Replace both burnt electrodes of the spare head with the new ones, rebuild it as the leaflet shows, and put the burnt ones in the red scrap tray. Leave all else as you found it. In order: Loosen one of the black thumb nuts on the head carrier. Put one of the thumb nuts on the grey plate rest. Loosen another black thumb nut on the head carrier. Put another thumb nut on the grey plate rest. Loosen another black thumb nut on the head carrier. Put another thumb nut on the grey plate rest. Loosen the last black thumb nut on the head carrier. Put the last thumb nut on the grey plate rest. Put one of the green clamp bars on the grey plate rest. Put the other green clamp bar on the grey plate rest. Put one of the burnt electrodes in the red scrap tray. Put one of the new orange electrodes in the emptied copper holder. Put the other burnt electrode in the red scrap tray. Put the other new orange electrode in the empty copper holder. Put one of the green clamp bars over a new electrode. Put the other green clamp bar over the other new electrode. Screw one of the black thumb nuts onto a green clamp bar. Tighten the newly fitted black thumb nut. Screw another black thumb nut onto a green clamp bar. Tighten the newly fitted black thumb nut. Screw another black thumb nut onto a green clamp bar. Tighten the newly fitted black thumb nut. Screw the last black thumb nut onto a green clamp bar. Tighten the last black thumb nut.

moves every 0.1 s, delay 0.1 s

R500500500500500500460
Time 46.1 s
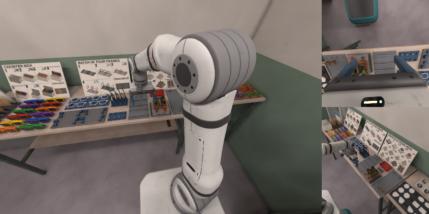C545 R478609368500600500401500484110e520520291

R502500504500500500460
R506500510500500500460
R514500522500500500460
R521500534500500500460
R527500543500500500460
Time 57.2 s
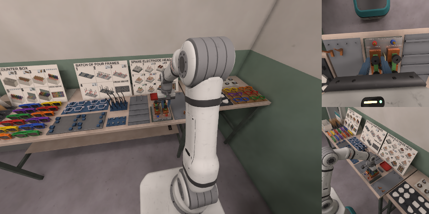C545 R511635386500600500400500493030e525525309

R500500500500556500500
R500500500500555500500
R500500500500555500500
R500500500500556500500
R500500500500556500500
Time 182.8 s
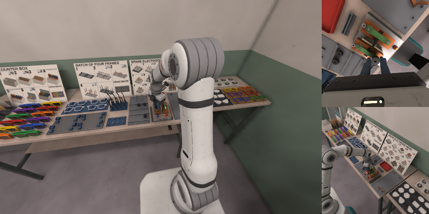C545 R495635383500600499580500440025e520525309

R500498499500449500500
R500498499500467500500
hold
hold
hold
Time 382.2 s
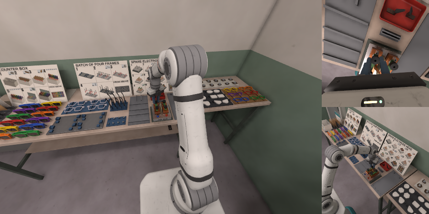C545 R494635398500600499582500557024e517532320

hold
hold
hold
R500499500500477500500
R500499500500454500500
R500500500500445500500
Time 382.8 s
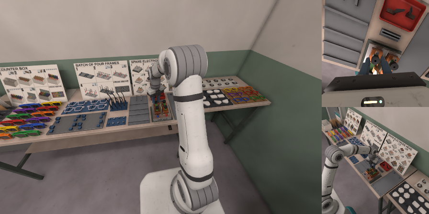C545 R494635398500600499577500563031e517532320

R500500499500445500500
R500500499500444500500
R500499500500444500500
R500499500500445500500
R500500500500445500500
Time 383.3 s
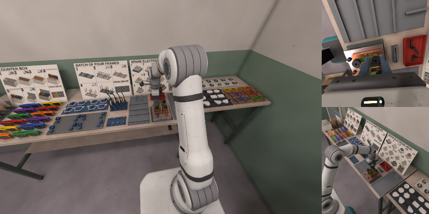C545 R494635398501600500486500599031e517532320

R500500500500444501500
R500500500499444500500
R500500500500445500500
R500500500500445500500
R501499500500444500500
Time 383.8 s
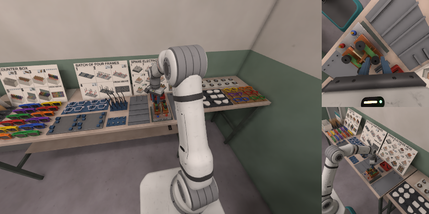C545 R494635399500600500408500539031e517532320

R500499500500444500500
R500500500500445500500
R500500500500445500500
R500500500500444500500
R500499500500444500500
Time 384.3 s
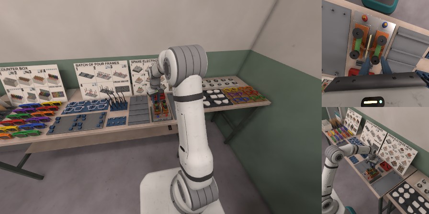C545 R494635399500600500419500442031e517532320

R500499500500445500500
R500500500500445501500
R500500500500444501500
R500500500500444500500
R500499499500444500500
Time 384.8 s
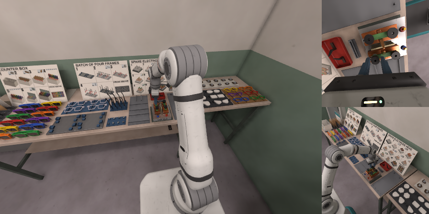C545 R493635399499600500498499400031e517532320

R500500499500445500500
R501500500501445500500
R500500500501444500500
R500499500500444500500
R500499500500448500489
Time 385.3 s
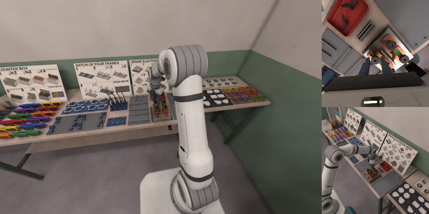C545 R493635398500600500590500456031e517532320

R500500500500468501500
R500500500500488500500
R500500500500498500500
R500500500
hold
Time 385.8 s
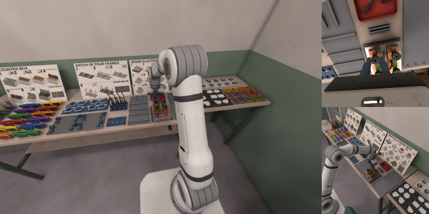C545 R493635398500600499600500504025e517532320

R500500500500504500500
R500500500500523500500
R500500500500544500500
R500500500500554500500
R500500500500555500500
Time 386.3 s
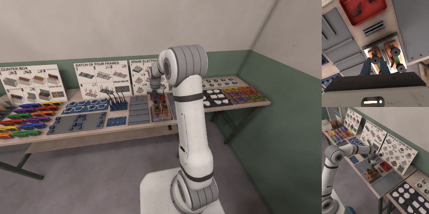C545 R493635398500600499598500481025e517532320

R500500500500555500500
R500500500500556500500
R501500500499556500500
R501500500499555500500
R501500500500555500500
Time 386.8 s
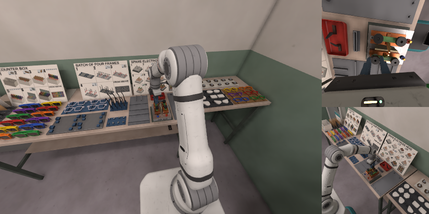C545 R493635399499600500525500403025e517532320

R501500500500556499500
R501500499499556499500
R501500499499556500500
R501500499500556500500
R500500499500555500500
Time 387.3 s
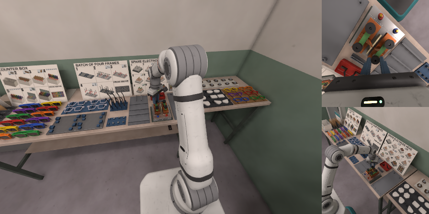C545 R494635399499600500430500428025e517532320

R500500499499555500500
R500500499499556500500
R500500499499556500500
R500500499500556500500
R500500499500556500500
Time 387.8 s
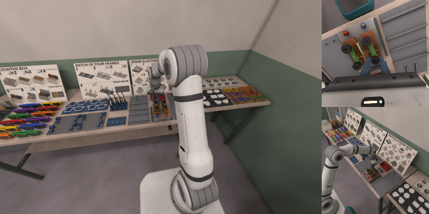C545 R494635399500600500403500523025e517532320

R500500499500555500500
R500500499499555500500
R500500499499556500500
R500500500500556500500
R500500500500555499500
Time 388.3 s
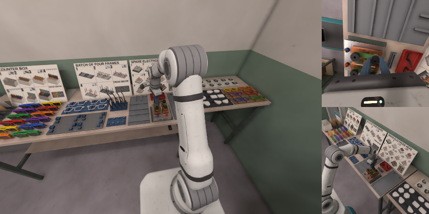C545 R494635398500600500469500595024e517532320

R500500499500555500500
R500500499500556500500
R501500499500556500500
R501500499499552500515
R501500499499533500507
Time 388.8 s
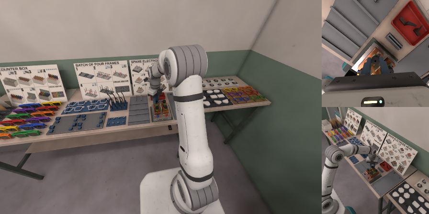C545 R494635398500600500566500576024e517532320

hold
hold
R499499500500500500500
hold
R500500500
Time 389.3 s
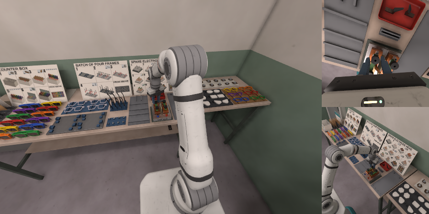C545 R494635398500600499585501553031e517532320

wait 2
R500500500500478500500
R500499500500456500500
R500499500501448500500
R500500500501448500500
R500500499500447500500
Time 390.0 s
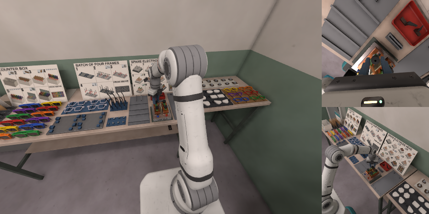C545 R494635398500600499548500588031e517532320

R500500500499447500500
R500500500500447500500
R500500500500447501500
R500499500500447501500
R500500500500448500500
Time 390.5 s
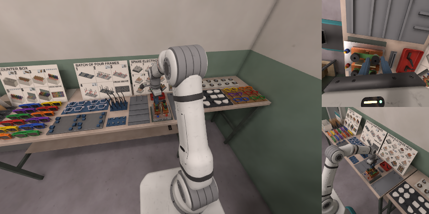C545 R494635398501600500463500593031e517532320

R500500500500448500500
R500500499500447500500
R500499500500447500500
R500499500500447500500
R500500500500447500500
